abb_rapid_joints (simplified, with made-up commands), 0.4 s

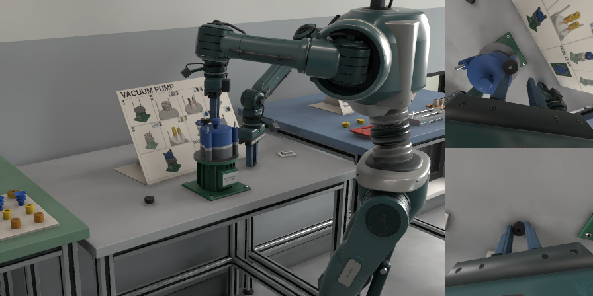R joints 83 36 -121 99 -103 57 -110, 420 -178 17, 0 -1 -100, 5 100 -1, 25. L joints 96 8 -102 80 -83 80 86, 479 -15 203, 1 0 -100, 27 -96 0, 36. Torso joints 459. Base. Camera -210 1540 655, 37 -87 -31, -92 -39 0
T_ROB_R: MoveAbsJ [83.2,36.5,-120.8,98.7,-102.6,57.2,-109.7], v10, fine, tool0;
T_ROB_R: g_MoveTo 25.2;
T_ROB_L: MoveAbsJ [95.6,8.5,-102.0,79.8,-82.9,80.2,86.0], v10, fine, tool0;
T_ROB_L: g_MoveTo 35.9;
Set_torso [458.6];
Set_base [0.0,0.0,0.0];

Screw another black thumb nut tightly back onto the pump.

T_ROB_R: g_MoveTo 0.1;
T_ROB_L: MoveAbsJ [95.7,11.6,-102.2,81.5,-83.0,80.2,84.5], v60, fine, tool0;
Set_base [0.1,-0.2,0.0];
